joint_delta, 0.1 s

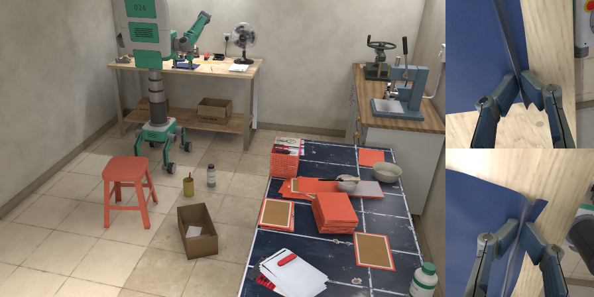R joints 125 15 29 121 -75 -33 168, 397 -191 73, -1 0 -100, -100 0 1, 4. L joints 116 -9 47 99 -62 -43 -4, 396 -32 73, 0 0 -100, -100 0 0, 4. Torso joints 300. Base. Camera -3049 -1515 1156, 85 25 -47, 28 -96 0

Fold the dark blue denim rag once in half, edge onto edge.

R527527525499548457454502 L520522525500522467477503 B500500500
